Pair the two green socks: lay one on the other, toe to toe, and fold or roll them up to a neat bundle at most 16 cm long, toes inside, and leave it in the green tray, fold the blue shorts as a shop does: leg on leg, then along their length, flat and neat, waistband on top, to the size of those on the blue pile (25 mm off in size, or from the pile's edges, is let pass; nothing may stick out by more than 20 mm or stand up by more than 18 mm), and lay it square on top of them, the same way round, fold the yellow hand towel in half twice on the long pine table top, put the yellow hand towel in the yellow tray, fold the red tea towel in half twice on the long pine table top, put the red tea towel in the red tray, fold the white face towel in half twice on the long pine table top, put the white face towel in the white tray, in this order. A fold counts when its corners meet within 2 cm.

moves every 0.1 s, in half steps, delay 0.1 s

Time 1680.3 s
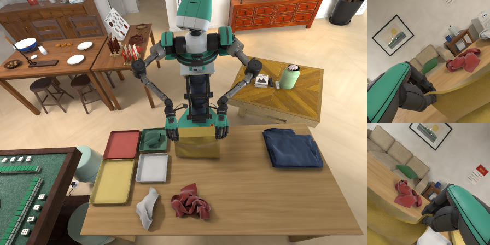C552 R469727402506587451511451414000t513538625i521551626m504549627r487547622l473549609e409673508 L531729401492587451513550586000t515464625i521450626m504451626r487453622l472451609e600688504

R501518542491500499500 L501516542492500501500
R502524544493500498500 L499522543493500503500
R501524542493500498500 L500522540493500503500
R498524541493500498500 L499524539494500500500
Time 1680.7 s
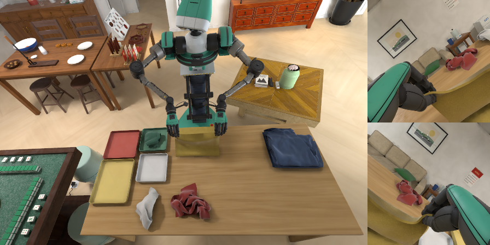C552 R469732411507584446510446417000t513538625i521551626m504549627r487547622l473549609e404678513 L531733410492584446513555583000t515464625i521450626m504451626r487453622l472451609e605692509

R500526540493500498500 L501526536494500500500
R500528540493500498500 L501526536494500500500
R500528540494500500500e489516515 L501526538494500500500
R499526539494500500500e490512514 L501526536494500502500e511514517
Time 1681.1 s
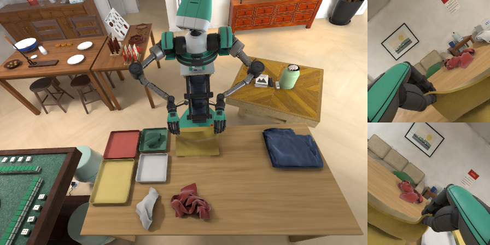C552 R469737420508581442510441420000t513538625i521551626m504549627r487547622l473549609e400683518 L531738418491581442512559580000t515464625i521449626m504451626r487453622l472451609e608697513

R501526536 L500528534496500501500
R500526534497500499500 L501524532496500500500
R499528532497500499500 L499528532
R501526532 L499526530498500501500
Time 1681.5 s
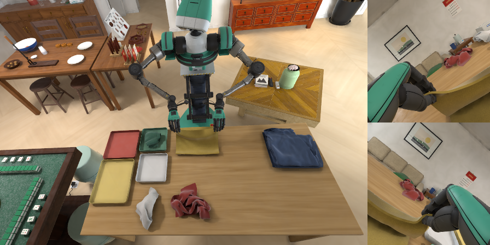C552 R469743428508579439510438422000t513538625i521551626m504549627r487547622l473549609e398686521 L531744426491579439512562578000t515464625i521449626m504451626r487453622l472451609e610700517

R500526530497500499500 L500526528498500501500
R500528530 L502526527498500501500
R500526530498500501500 L499524526498500501500
R500526528 L499524526498500501500
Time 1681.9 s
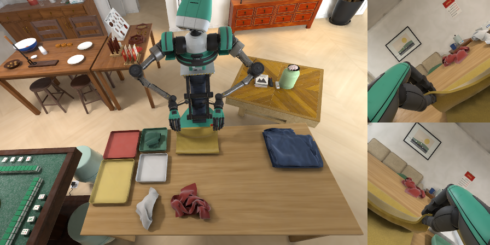C552 R469749434508578437509437423000t513538625i521551626m504549627r487547622l473549609e397689524 L531750432490578438512563577000t515464625i521449626m504451626r487453622l472451609e611703520

R501526525498500501500e501508502 L500524523498500501500
R500526523 L501522521
R501524519 L501522519e501504504
R501524519 L500520517
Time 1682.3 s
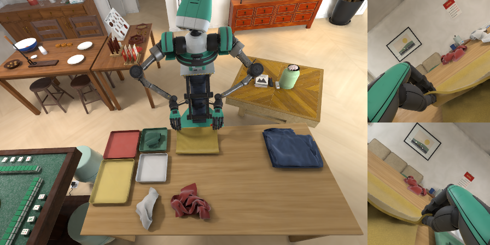C552 R469754440508577436509436424000t513538625i521551626m504549627r487547622l473549609e397691525 L531755437490577437511564576000t515464625i521449626m504451626r487453622l472451609e611706523

R500520517 L501520515
R500520517502500499500 L501520515502500499500
R501520515 L500518513504500499500
R500518513504500500500 L500518513504500499500
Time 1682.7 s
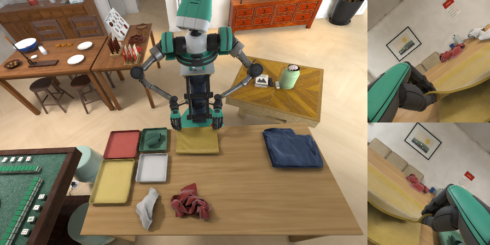C552 R469759443508577437509436423000t513538625i521551626m504549627r487547622l473549609e398694526 L531759440490577437512564576000t515464625i521449626m504451626r487453622l472451609e611707524

R500518513505500502500 L502518510504500499500
R500520513505500502500 L502518510506500500500
R502518510506500500500 L501516508508500499500
R501516508506500500500 L500516506506500500500
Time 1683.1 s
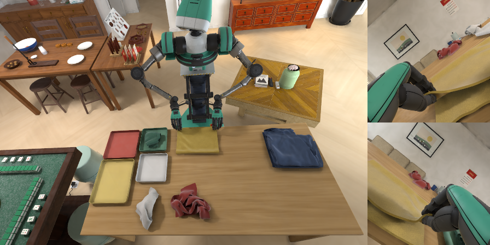C552 R470763446507579439510439421000t513538625i521551626m504549627r487547622l473549609e398695526 L532763442491579440512561578000t515464625i521449626m504451626r487453622l472451609e611708525

R500514506507500502500 L500514504506500500500
R500512506507500502500 L500512504506500500500
R501508504504500500500 L499506503504500499500
L500504500504500499500
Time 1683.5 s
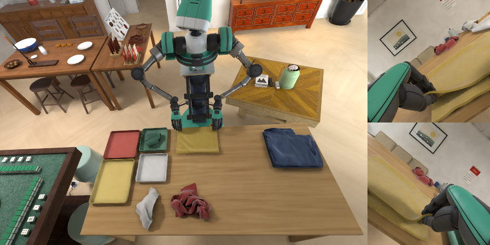C552 R470766448507582443510443418000t513538625i521551626m504549627r487547622l473549609e398695526 L532766444491582443512557581000t515464625i521449626m504451626r487453622l472451609e611709525

R500502500502500499500 L500502500
hold
hold
hold
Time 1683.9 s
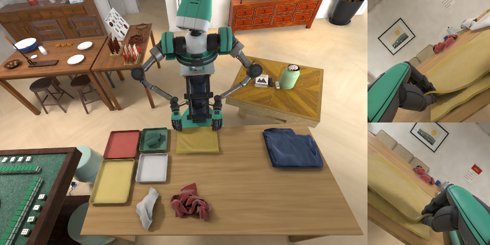C552 R470767448507583445510444418000t513538625i521551626m504549627r487547622l473549609e398696526 L532767444492583445513556582000t515464625i521450626m504451626r487453622l472451609e611709525

R499498503 L501500502
hold
R500500504 L500500504
R500500506 L500498506498500501500
R499500509498500501500 L501498508
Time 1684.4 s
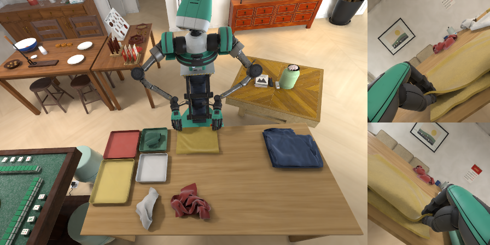C552 R470767449507583445510444418000t513538625i521551626m504549627r487547622l473549609e398695526 L532767444491583445513556582000t515464625i521450626m504451626r487453622l472451609e611709525

R499500509498502501500e499498498 L502500510
R499500509e501498497 L502500510498498501500
R499500509498502501500 L501500508
R498500507 L500498506498498501500
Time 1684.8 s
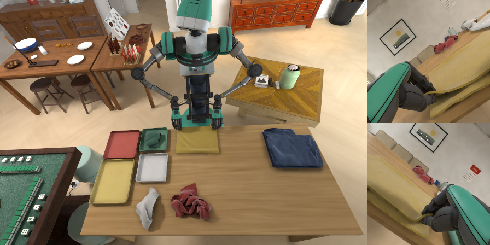C552 R469767450507582444509443418000t513538625i521551626m504549627r487547622l473549609e398695526 L532767446491582444512557581000t515464625i521449626m504451626r487453622l472451609e611709526

R498502507 L500500506
R498502507497502499500 L500502506497498499500
R500504506 L500504506
R500504504 L500506504498498501500
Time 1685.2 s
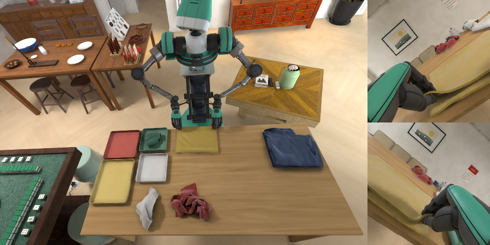C552 R469768452506581442508442419000t513538625i521551626m504549627r487547622l473549609e398696527 L532767448492581442511558581000t515464625i521449626m504451626r487453622l472451609e611710526

R499504503498502501500 L501506502
R499504503 L501504502500498500500e498498494
R501504502
hold
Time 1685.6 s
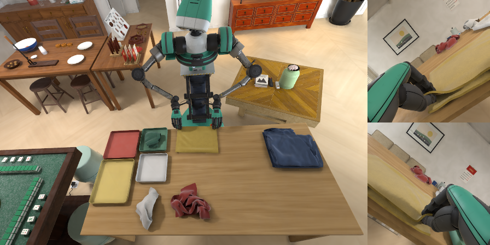C552 R469768452505581441508441420000t513538625i521551626m504549627r487547622l473549609e398697527 L532768448493581442510559580000t515464625i521449626m504451626r487453622l472451609e611710526

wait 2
R500498500
R500494500
R500488500
R500484500 L500498500
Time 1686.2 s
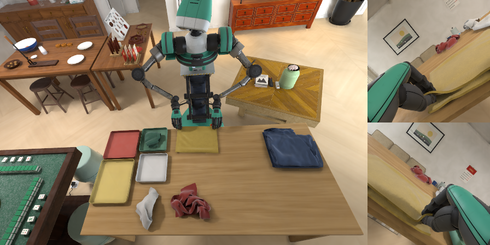C552 R469768452505581441508441419000t513538625i521551626m504549627r487547622l473549609e398697527 L532768448493581442510559580000t515464625i521450626m504451626r487453622l472451609e611710526

R499482498 L501496502
R497482499
R499484498 L500496500
R500486500
